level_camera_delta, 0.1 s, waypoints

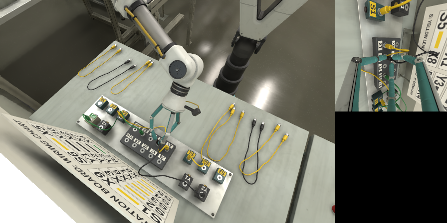R -44 604 191, -35 77 -54, -74 -58 -34, 20, tips 0 -22 199, 14 3 199, -11 8 198. Base. Camera 688, -2 89 46, 100 2 0

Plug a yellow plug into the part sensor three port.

R502494503500500500503t500501500i499505500m498500501 B501499500
